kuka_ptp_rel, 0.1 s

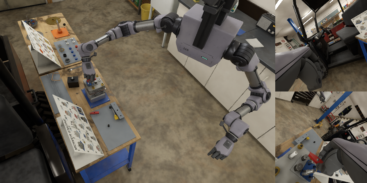R joints 3 61 80 99 -70 -88, 440 -554 216, 22 -4 -97, 38 92 5, 7, tips 15 35 123, 21 57 125, 5 57 124, -12 43 56, -28 40 50. L joints -25 41 123 23 -36 23, 435 359 236, 32 -14 -94, -94 9 -34, 0, tips 21 -44 80, 20 -47 125, 5 -44 74, -11 -40 66, -27 -37 60. Torso joints 636. Base. Camera 1035 166 1256, -55 -30 -78, -57 81 9

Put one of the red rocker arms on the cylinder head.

R: PTP_REL {A1 0.03, A2 -0.08, A3 0.06, A4 -0.12, A5 0.00, A6 0.08}
R: GRIP(8.8)
R: SET_thumb({thumb_x 0.0, thumb_y -1.9, thumb_z 0.0})
R: SET_index({index_x 0.0, index_y 1.5, index_z 0.0})
